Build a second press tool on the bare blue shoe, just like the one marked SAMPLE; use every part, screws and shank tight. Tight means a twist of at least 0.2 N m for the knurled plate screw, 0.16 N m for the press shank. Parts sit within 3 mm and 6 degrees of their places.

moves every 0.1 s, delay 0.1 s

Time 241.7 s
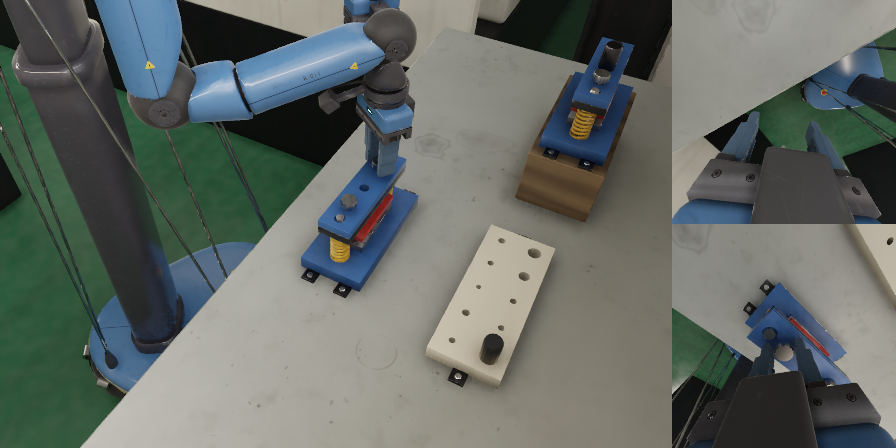C547 R521668438500600500553500415033e444622422 L519664516500600500406500465068e442622528

R500500500500441500500
R500500500500441500500
R500499500500441500500
R500499500500441500500
R500500500500440500500
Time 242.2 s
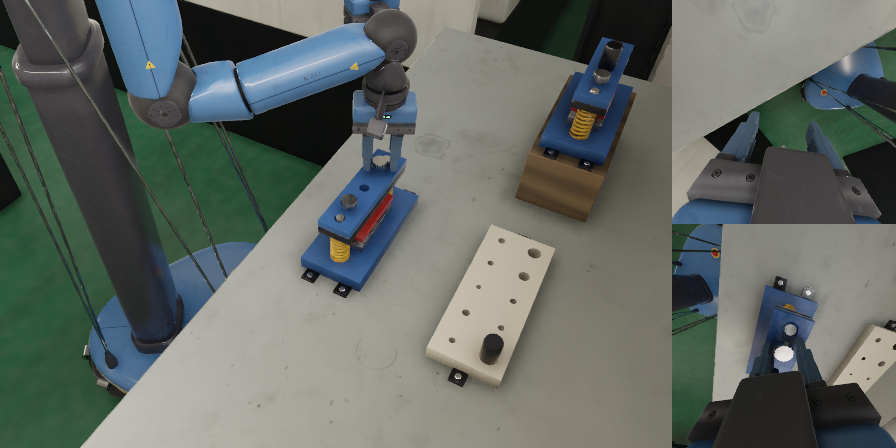C547 R521668438500600500599500511033e444622422 L519664516500600500406500465068e442622528

R500500500500443500481
R500500500500453500500
R500500500500467500500
R500500500500482500500
hold
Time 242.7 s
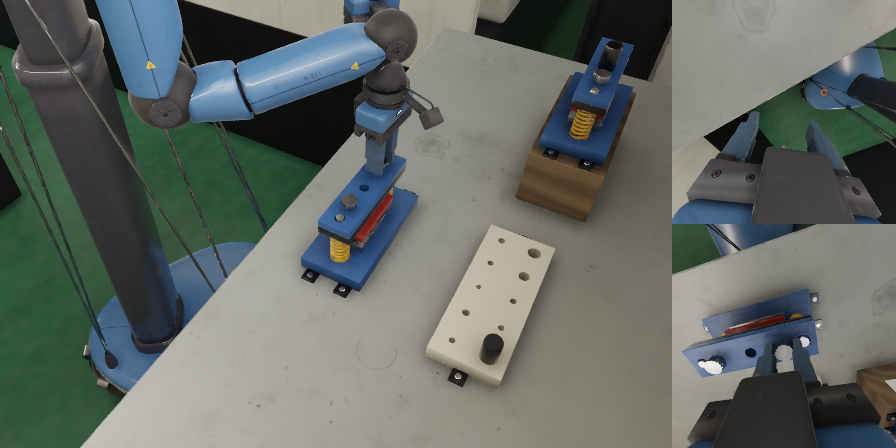C547 R521668438500600500551500586025e444622422 L519664516500600500406500465068e442622528

hold
hold
hold
R500500500500512500500
R500500500500527500500
R500500500500542500500
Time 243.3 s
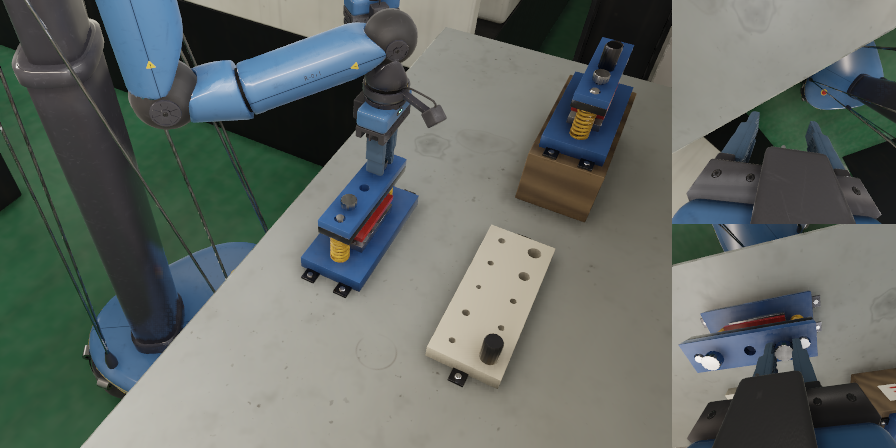C547 R521668438500600500548500588025e444622422 L519664516500600500406500465068e442622528

R500500500500553499500
R500500500500558499500
R500500500500559500500
R500500500500559500500
R500500500500559500500
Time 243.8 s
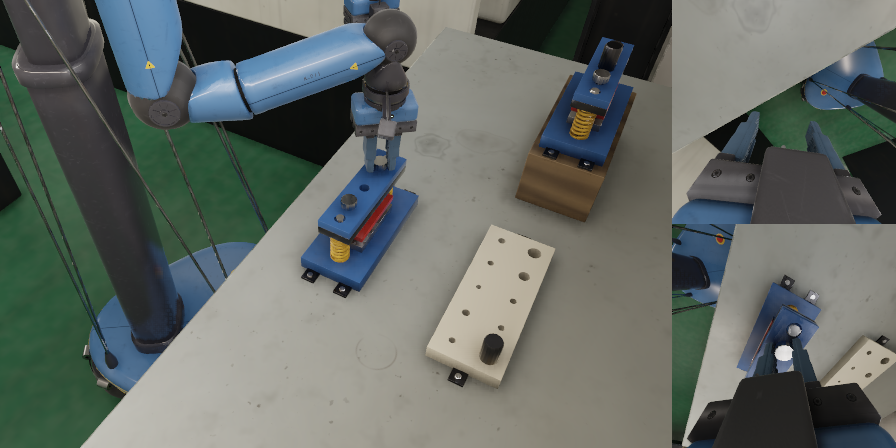C547 R521668438500600500600500505025e444622422 L519664516500600500406500465068e442622528

R501500500500559500500
R501500500500559500500
R501500500500559500500
R501500500500559500500
R501500500500559500500
